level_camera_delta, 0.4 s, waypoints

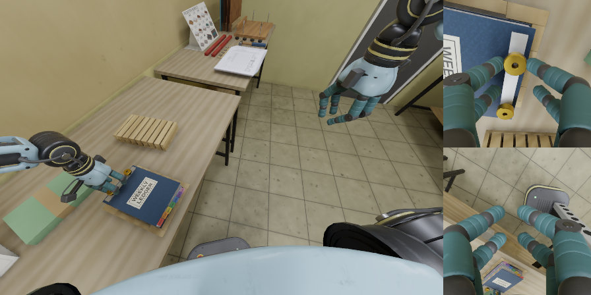R 290 256 288, 0 100 0, 34 0 -94, 12, tips 18 -21 131, 19 8 131, -19 8 131, -19 -21 131. L -380 494 199, 0 100 0, -99 0 17, 21, tips 19 16 130, 19 -21 133, -19 -28 131, -19 28 131. Base. Camera 571, 0 80 59, 100 0 0

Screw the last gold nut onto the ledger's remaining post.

R500500500500500500501i500500500m500500500r500500500 L509499496500564500485t500496499i500508498m500500500r500500500 B500500500
